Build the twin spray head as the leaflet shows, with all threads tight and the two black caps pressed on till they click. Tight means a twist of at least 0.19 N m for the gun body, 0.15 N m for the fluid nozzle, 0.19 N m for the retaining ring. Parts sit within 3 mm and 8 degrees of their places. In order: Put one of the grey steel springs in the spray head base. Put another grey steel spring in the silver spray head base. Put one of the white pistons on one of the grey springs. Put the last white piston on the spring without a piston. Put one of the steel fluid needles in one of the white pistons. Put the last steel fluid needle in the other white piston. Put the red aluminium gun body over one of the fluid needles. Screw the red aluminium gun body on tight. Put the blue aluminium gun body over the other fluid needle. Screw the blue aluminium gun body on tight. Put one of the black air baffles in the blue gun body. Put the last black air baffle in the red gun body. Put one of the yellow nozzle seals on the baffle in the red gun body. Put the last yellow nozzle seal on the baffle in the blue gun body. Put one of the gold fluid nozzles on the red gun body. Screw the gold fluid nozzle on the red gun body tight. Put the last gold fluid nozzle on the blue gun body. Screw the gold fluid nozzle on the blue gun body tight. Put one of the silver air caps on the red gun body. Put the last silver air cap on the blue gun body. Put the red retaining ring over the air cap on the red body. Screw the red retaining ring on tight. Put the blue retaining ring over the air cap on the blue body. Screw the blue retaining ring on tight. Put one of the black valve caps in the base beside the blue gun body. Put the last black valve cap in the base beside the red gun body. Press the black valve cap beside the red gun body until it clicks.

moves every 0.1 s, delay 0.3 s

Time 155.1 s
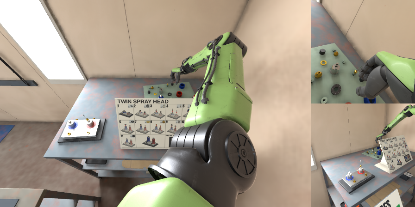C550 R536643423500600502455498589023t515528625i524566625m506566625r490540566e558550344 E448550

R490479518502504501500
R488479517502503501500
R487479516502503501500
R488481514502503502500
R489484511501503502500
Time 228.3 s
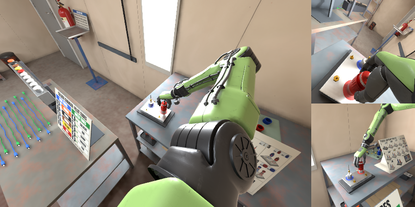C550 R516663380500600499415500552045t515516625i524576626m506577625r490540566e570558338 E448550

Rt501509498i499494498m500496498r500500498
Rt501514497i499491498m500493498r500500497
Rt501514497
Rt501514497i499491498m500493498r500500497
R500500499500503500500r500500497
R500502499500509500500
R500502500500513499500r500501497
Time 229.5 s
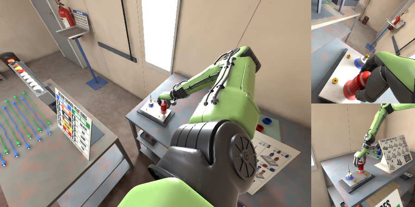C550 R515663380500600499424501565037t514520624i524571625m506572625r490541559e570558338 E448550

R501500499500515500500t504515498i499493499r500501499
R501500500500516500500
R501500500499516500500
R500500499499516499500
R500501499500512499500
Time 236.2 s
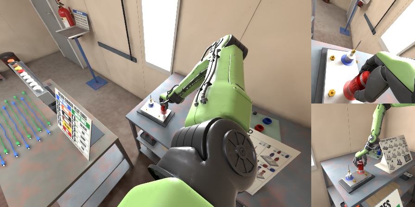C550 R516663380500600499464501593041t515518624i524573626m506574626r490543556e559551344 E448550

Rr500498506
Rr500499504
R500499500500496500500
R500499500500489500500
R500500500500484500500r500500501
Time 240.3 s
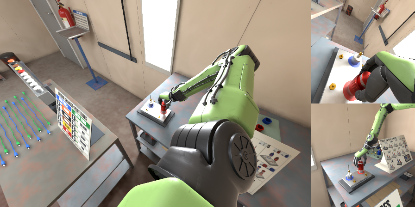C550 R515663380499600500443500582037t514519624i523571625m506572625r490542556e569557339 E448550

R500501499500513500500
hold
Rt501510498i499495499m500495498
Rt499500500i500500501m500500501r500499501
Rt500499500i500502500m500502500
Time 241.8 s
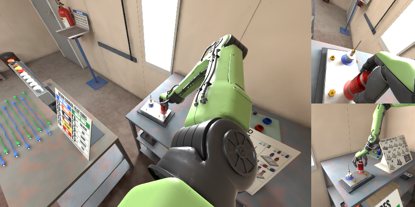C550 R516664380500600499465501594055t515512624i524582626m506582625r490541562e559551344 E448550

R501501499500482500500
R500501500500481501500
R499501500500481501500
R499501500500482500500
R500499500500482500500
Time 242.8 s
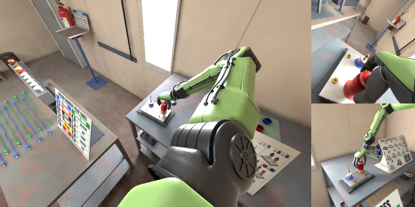C550 R516664380500600499420501560055t515511624i524582626m506582625r490540566e570558338 E448550

hold
Rt500505500i500496500m500496500
Ri500495500m500495500
Rt500505500i500495500m500495500
Rt500504500i500494500m500495500
Rt500504500i500494500m500495500
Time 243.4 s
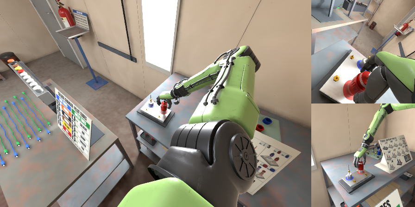C550 R516663380500600499415501552053t515512624i524581626m506581625r490540566e570557338 E448550

Ri500494500m500495500
Rt500504500i500499500m500499500
Rt500505499i500496499m500497499
Rt501513498i499493498m500494498r500500497
Rt501518496i499490498m500491497
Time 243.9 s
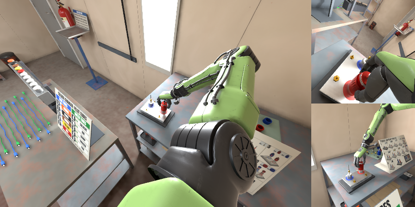C550 R516663380500600499415501552040t515518624i524573626m506574626r490540566e570557338 E448550

Rr500500497
Rt501518496i499489498m499490497r500500497
R500499500500501500500
R500501500500506500500r500501497
R500502500501511500500r500501497
R500502500501515500500
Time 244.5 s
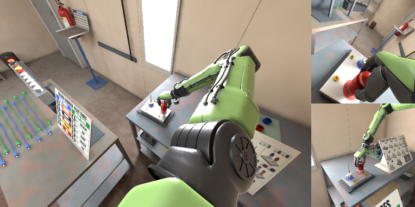C550 R516663380500600499415501552037t515520624i524572626m506573625r490540562e570557338 E448550

R500502499500516500500m500492498r500501498
R500503500499516500500
R501502500500515500500
R501501499500515500500t504519496r500501499
R501501499500516500500
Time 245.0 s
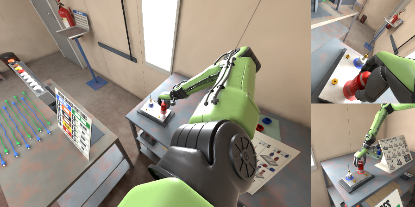C550 R515663380500600499426500567036t513520624i524571625m506572625r490541558e570558338 E448550

R501501500500516500500
R501500499500516500500
R501500499499516500500t505519496
R500501499499515500500
R500501499500509499500
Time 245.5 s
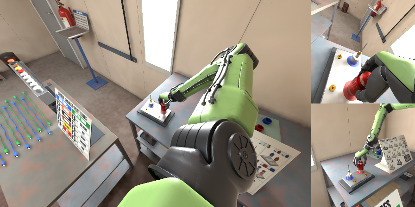C550 R515663380499600499447500585036t513520624i524570625m506572625r490543556e567555340 E448550

Rt503514497i498492498m500494498
Rt501505500i499497500m500498500
R501501499499500500500t500499500i500501500m500501500
Rt500498500i500502500m500502500
Rt500497500i500503500m500503500
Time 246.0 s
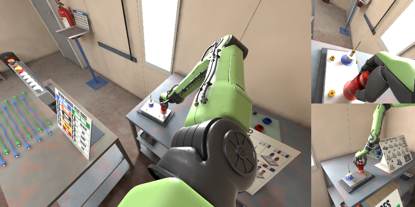C550 R516663380500600500465500594036t514520624i524571625m506572625r490543556e560551344 E448550

Rt500496500i500504500m500504500
Rt501494500i500509500m500508500r500498504
Ri500507500m500506500r500498506
Rr500498507
Rm501501500r500499505
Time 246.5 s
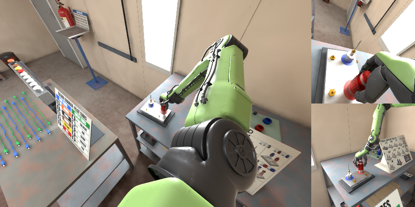C550 R516664380500600499465501593044t514516624i524575626m506576625r490543556e560552344 E448550

R500499500500499500500r500500504
R500499500500493500500
R500499500500486500500
R500500500500482500500
R500501500500482500500
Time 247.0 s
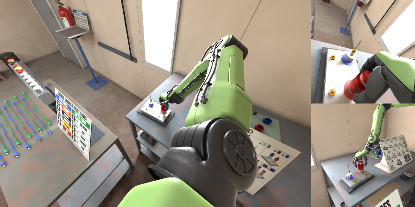C550 R516664380500600499464501593055t515512624i524582626m506582625r490540565e560552344 E448550

R500501500500482500500
R500501500500482501500
R500500500500481501500
R500499500500481500500
R500498500500482500500
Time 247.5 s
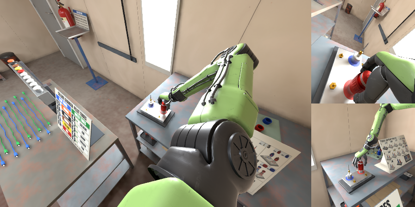C550 R516664380500600499439501579055t515512624i524582626m507582625r490541566e569556339 E448550

R499497500500483500500
R499497500500489500500
hold
hold
hold
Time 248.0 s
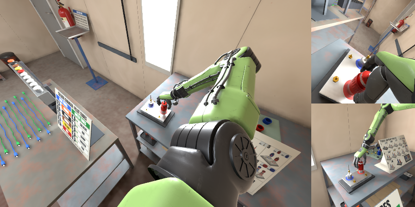C550 R516663380500600499416501555055t515512624i524582626m507582625r490541566e570558338 E448550

Rt500506501i500495500m500495500
hold
Rt500505500i500495500m500495500
Rt500504500i500494500m500495500
Rt500504500i500494500m500495500
Rt500504500i500494500m500495500
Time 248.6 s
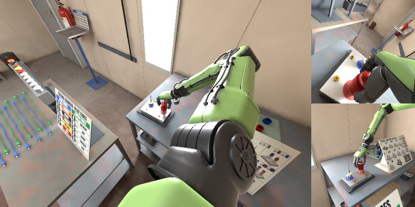C550 R516663380500600499415501552047t515516625i524578626m507578625r490541566e570557338 E448550

Rt500499500i500498500m500498500
Rt500507499i499495499m500497499r500500499
Rt501515497i499492498m499494498r500500497
Rt502521495i499490497m499492497
Rt502519496r500500497
Rt502520496i498489498m500491498r500500497
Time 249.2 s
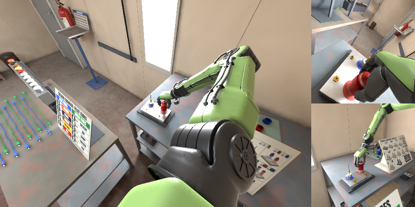C550 R515663380500600499415501552040t515518625i524572626m507573626r490541566e570557338 E448550

R500501500500503500500t502519496
R500502500500509500500r500501497
R500503500500514500500
R500503500500516500500
R501504500500516500500m500491497r500501497
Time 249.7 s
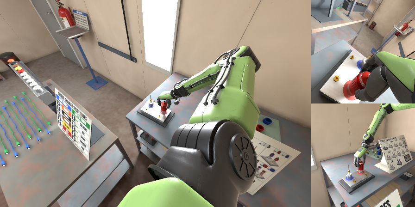C550 R516663380500600499415501553036t515520624i524572626m506572625r490541561e570557338 E448550

R501503500500516500500
R501503500500516500500
R501502500500515500500
R501501499499515500500
R501501499499516500500
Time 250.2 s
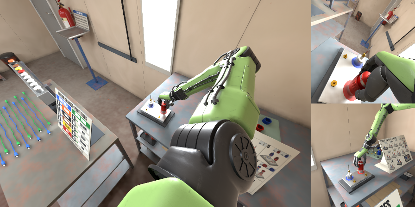C550 R515663381500600499432500573036t514520624i524571626m506571625r490542557e570557339 E448550

R501501499499516499500
R501501499500516499500
R501501499500512500500
R501502499500507500500
Rt502510498i499495499m500496499
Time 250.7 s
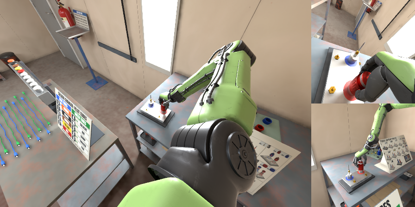C550 R515663380499600499455501589036t514520624i524571626m506572625r490542556e564554342 E448550

Rt501500500i500500501m500499500
Rt500498500i500501500m500501500
Rt500497500i500503500m500503500
Rt500497500i500503499m500504500
R500500500t500493500i500509499m500508500r500499502
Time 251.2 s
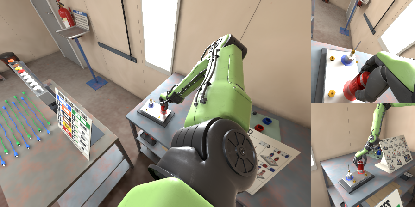C550 R516663380500600499465501594038t514519624i524572626m506572625r490542556e559551344 E448550

Rt501495500r500499505
Rr500499505
Rr500499506
Rr500499505
R500499499500496500500
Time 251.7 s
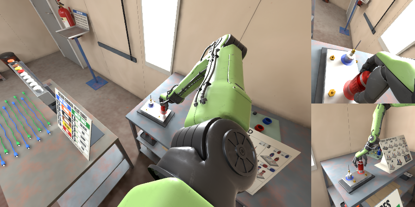C550 R516664380500600499465501594053t514512624i524581625m506580625r490541558e559551344 E448550

R500499499500489500500r500500502
R501500499500483501500
R501501500500481501500
R500501500501482500500
R499501501501482500500
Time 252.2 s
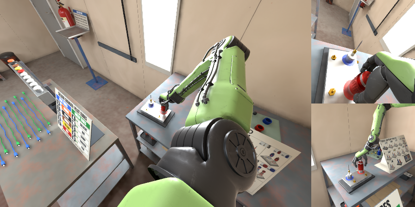C550 R516663380500600499459501591055t515512624i524582625m506582625r490540565e562553343 E448550

R499501500500482500500
R499500500500482500500
R500498500500482500500
R500497500500482501500
R500496500500485500500
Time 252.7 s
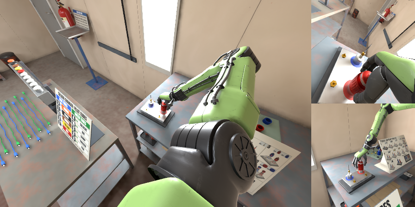C550 R516664380500600499431501573055t515512624i524582625m506582625r490540566e571558338 E448550

hold
hold
hold
R500500500t500505500i500495500m500495500
hold
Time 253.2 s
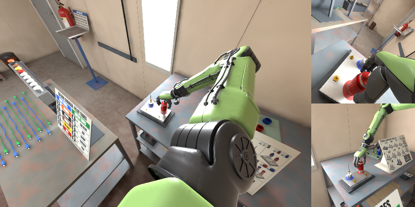C550 R515663380500600499414501552055t515512624i524582625m506582625r490540566e570557338 E448550

Rt500505500i500495500m500495500
Rt500504500i500495500m500495500
Rt500504500m500495500
Rt500504500i500496500m500495500
Rt500499500i500496500m500499500
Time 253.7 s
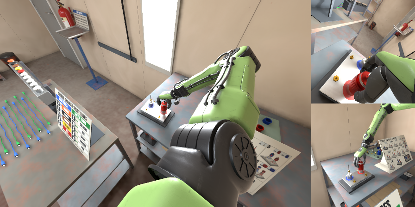C550 R516663380500600499415501552045t515517624i524577625m506576625r490540566e570557338 E448550

Ri500499500m500501500
Rt500507499i499498500m500497499r500500499
Rt501515498i499495499m500493498r500500497
R500501500500503500500t501520496i499492498m500490497
R500502500500509500500i499491498r500500497
R499503500500514500500t502519496i499491498m500490497r500500497
R500503500500515500500
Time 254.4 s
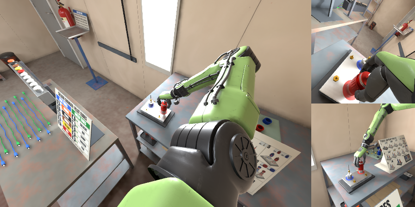C550 R516663380500600499415501552038t515520624i524573625m506573625r490540564e570557338 E448550

R500503500499515500500i499492499m500491498r500500497
R500502500499516500500
R501502500500516500500r500501497
R501501500500516500500
R501501499500516500500
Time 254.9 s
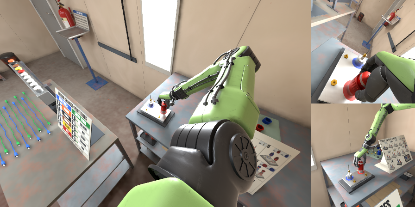C550 R515663381500600499430501571037t514519624i524571625m506572625r490541560e570557339 E448550

R501501500500516500500t504520496r500501498
R500501500500515500500
R500501500500515500500
R500501500500512500500
R500502500500507500500
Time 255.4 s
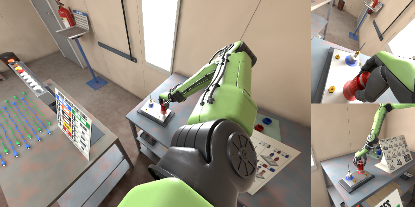C550 R515663380499600499452500588037t514519624i524571625m506572625r490542556e566555341 E448550

Rt502510498i499496499m500495499
Rt501500500i500501500m500500501
Rt500499500i500502500m500502500
R500501499t500498500i500503500m500503500
Rt500497500i500504500m500504499
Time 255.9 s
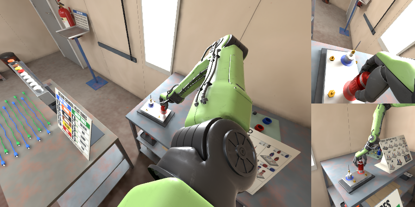C550 R516663381499600499465500594038t514519624i524571625m507572625r490542556e559551344 E448550

Rt500493500i500508500m500508500r500499503
Rt501495500r500499505
Ri500505500r500498507
Rr500499506
Rr500499505
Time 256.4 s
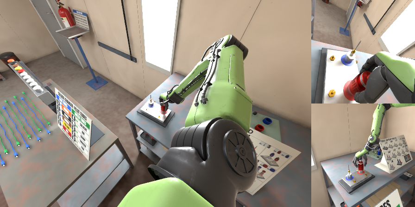C550 R516663380499600499465500594051t514513624i524579625m507579625r490542557e560552344 E448550

R500500500500496500500r500500503
R500499500500489500500
R500500500500483500500
R501501500500482500500
R501501500500482500500
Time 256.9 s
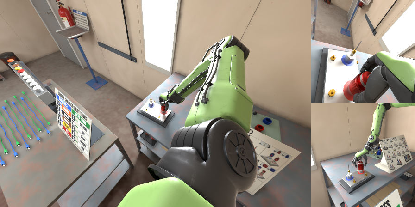C550 R516663380500600499461501592055t515511624i524582625m507582625r490540565e561552343 E448550

R499501500500482500500
R499501499500481500500
R500500500500481501500
R500498500500482501500
R500497500500482500500
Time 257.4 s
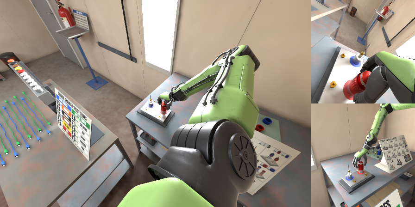C550 R516664380500600499436501577055t515511624i524582625m507582625r490540566e569557339 E448550

R500497500500486500500
R500498500500493500500
hold
hold
hold
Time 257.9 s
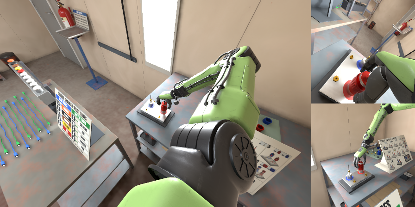C550 R516663380500600499415500552055t515511624i524582625m507582625r490540566e570557338 E448550

Rt500505500i500495500m500495500
hold
Rt500505500i500495500m500495500
Rt500504500i500495500m500495500
Rt500504500i500495500m500495500
Rt500504500i500496500m500495500
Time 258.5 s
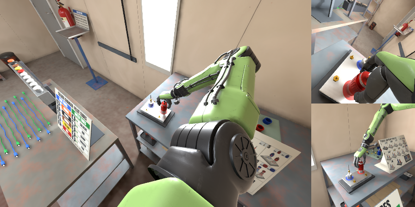C550 R516663380500600499415501552047t515515624i524577625m507577625r490540566e570557338 E448550

Rt500504500i500496500m500498500
Ri499498500
Rt501511498i499496499m500495498r500500498
Rt501518496i499492498m499492497r500500497
Rt501518496m499491497
Rt501519496i499490498m500490497r500500497
R500500500500503500500r500500497
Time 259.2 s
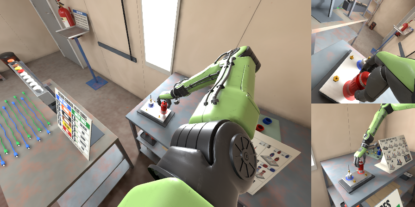C550 R516663380500600499415501552038t515519624i524573625m507573625r490540565e570557338 E448550

R500502500500509500500
R500502499500514500500r500501497
R500503499500516500500
R500503500500516500500
R500502500500515500500t504519496r500501498
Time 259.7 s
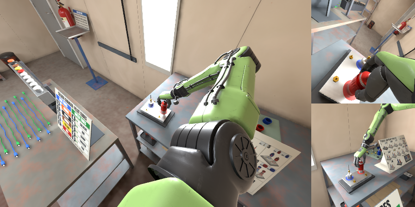C550 R515663380500600499417501556036t514520624i524572625m507572625r490540560e570558338 E448550

R500502499500515500500
R501501499500516500500
R501501499499516500500t505519496i499492499m499491498r500501499
R500500499499516500500
R500500499500516499500
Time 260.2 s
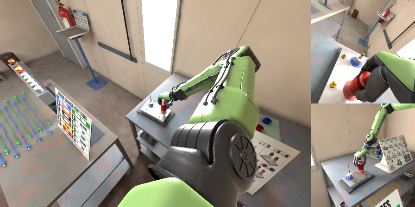C550 R515663381499600499436500577036t513520624i524571625m507571625r490542557e570557339 E448550

R500501499500516499500
R499502499500512500500
R499501499500506500500
R500501499t502510499i499496499m500495499
Rt501500500i500501500m501500500
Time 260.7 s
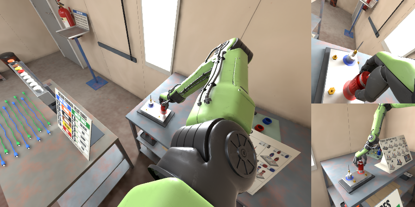C550 R516663380500600499460501592036t515520624i524572625m506571625r490543556e562552343 E448550

Rt500498500i500502500m500501500
Rt501498500i500503500m500503500
Rt501497500i500504500m500504500
Rt501493500i500508500m500508500r500499502
Rt500494500m500507500r500499505
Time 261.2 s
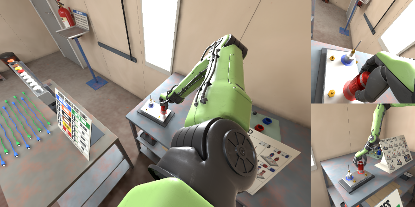C550 R516663380500600499465501594039t514518624i524573625m506573625r490543556e559551344 E448550

Rr500499505
Rt500499500r500499506
Rr500499505
R500499500500496500500r500499504
R500499500500489500500
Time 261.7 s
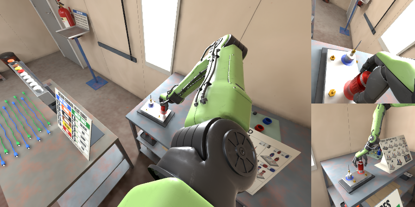C550 R516664380500600499465501594055t515512624i524581625m506582625r490542560e559551344 E448550

R500500500500484500500
R501501500500482501500
R500502500500481501500
R499501500500481500500
R499500500500482500500
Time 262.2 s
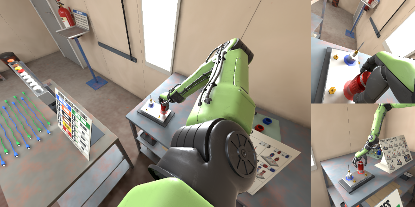C550 R516663380500600499453501588055t515511624i524582625m506582625r490540566e565554341 E448550

R500500500500482500500
R500499499500482500500
R500497500500482500500
R500497500500486501500
hold
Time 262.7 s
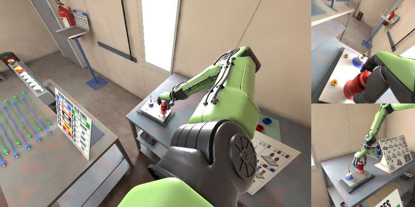C550 R516664380500600499426501568055t515511624i524582625m506582625r490540566e570558338 E448550

R500500500500498500500
hold
hold
Rt500505500i500495500m500495500
hold
